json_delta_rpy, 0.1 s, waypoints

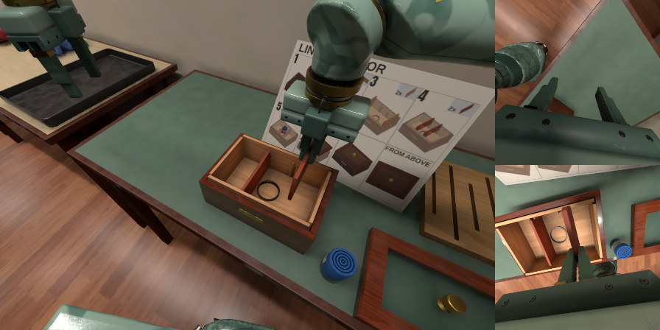R 432 -55 195, 0 -1 -100, -34 -94 1, 6. L 484 388 271, 0 0 -100, 99 17 0, 66. Base. Camera 166 13 470, 63 11 -77, 17 -99 0

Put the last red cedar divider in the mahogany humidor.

{"right": {"position": {"x": 5.6, "y": 29.1, "z": -19.3}, "rotation": {"roll": 0.3, "pitch": -0.5, "yaw": -0.3}, "grip": 0.00}, "left": {"position": {"x": 0.2, "y": -0.4, "z": -0.4}, "rotation": {"roll": 0.0, "pitch": 0.1, "yaw": 0.0}}, "base": {"forward": 0.3, "left": 0.3, "turn_left": 0.0}}
